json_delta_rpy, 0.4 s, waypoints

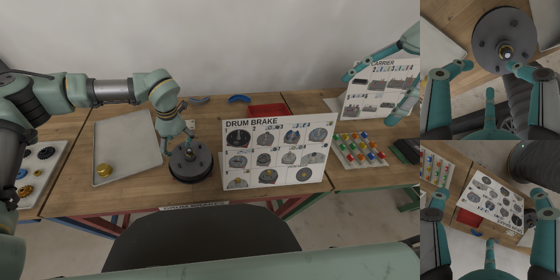R 363 -407 457, 0 0 -100, 0 100 0, 142, tips 0 -82 147, 71 41 147, -71 41 147. L 472 84 190, 0 1 -100, -1 -100 -1, 65, tips 0 41 147, 35 -20 147, -35 -20 146. Base. Head -5 52. Camera 101 -9 681, 61 -5 -79, -9 -100 0

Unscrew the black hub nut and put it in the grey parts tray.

{"right": {"position": {"x": -0.1, "y": 0.0, "z": 0.1}}, "left": {"position": {"x": -0.4, "y": -43.2, "z": -0.2}, "rotation": {"roll": -0.2, "pitch": -0.1, "yaw": 0.0}, "thumb": {"thumb_x": 0.0, "thumb_y": 0.1, "thumb_z": 0.0}, "index": {"index_x": -0.1, "index_y": 0.1, "index_z": 0.0}, "middle": {"middle_x": -0.1, "middle_y": 0.0, "middle_z": -0.1}}, "base": {"forward": 0.1, "left": -0.2, "turn_left": 0.0}}
